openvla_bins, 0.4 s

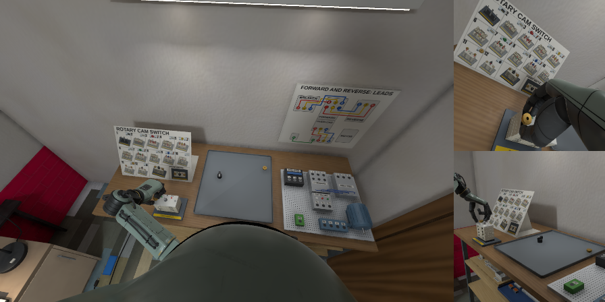R -344 222 889, 1 62 79, 36 -74 57, 30, tips 19 32 148, 31 81 150, 8 81 150, -13 49 80. Base. Camera 952, 0 -61 -79

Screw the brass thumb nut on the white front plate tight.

128 128 127 128 95 86 66 128 128 128 128 128 128 128 128 128 128 128 128 128 128 128
